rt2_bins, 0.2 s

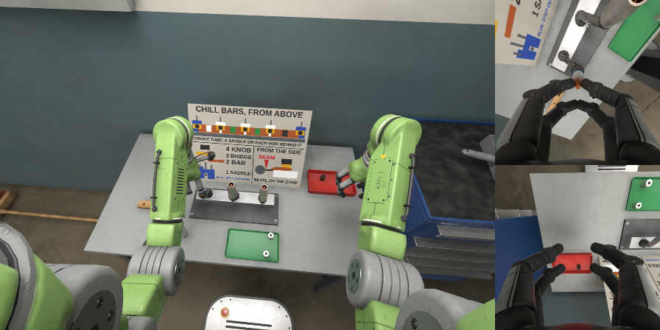R 473 -287 1024, 0 0 -100, -1 100 0, 40, tips 18 -28 147, 18 28 147, -18 28 146, -18 -28 146. L 469 219 981, 0 0 -100, -89 -46 0, 7, tips 19 12 144, 18 -11 144, -18 -5 142, -18 5 142. Base. Head 5 55. Camera 105 6 1647, 57 5 -82, 9 -100 0

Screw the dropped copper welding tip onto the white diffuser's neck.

0 128 128 128 128 128 128 174 128 128 128 128 128 128 128 128 128 128 128 128 130 129 127 128 126 98 255 128 128 128 128 128 128 128 128 128 128 128 128 128 128 128 128 128
